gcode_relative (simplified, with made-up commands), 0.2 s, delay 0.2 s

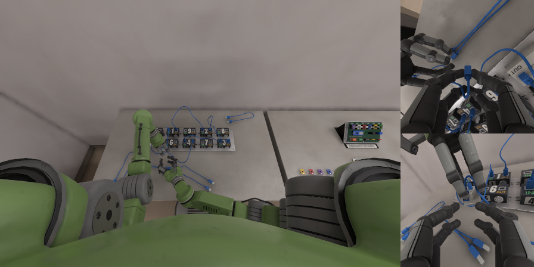R 340 202 88, 75 56 -35, 46 -83 -32, 28, tips 18 -21 147, 18 23 147, -18 21 147, -18 -21 146. L 400 213 106, -22 -20 -96, 78 55 -29, 6, tips 19 12 145, 18 -10 145, -18 -5 148, -18 4 147. Base. Head 0 60. Camera 98 2 839, 49 0 -87, 0 -100 0

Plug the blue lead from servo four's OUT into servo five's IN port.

T1 G91 G1 X-0.4 Y-13.5 Z0.3 A0.0 B0.0 C0.0 S27.5
T2 G91 G1 X30.8 Y18.6 Z13.3 A-2.5 B-4.0 C-5.6 S0.0
